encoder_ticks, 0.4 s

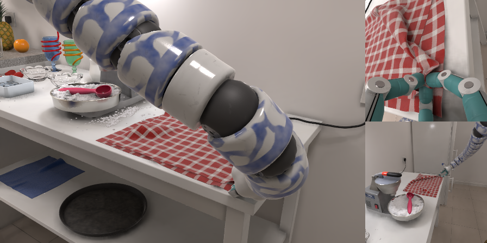R joints 45 14 17 4 76 -32 39, 488 -652 20, 68 48 -55, -29 -52 -80, 2, tips 0 -10 144, 8 4 143, -7 3 143. Torso joints 828. Camera -137 -893 406, 78 51 -36, 56 -83 3
2559,2204,2246,2091,2916,1682,2489,2,0,-10,144,8,4,143,-7,3,143,828

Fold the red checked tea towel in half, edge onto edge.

2560,2204,2246,2091,2916,1682,2488,30,0,15,126,-23,-14,115,24,-14,114,828
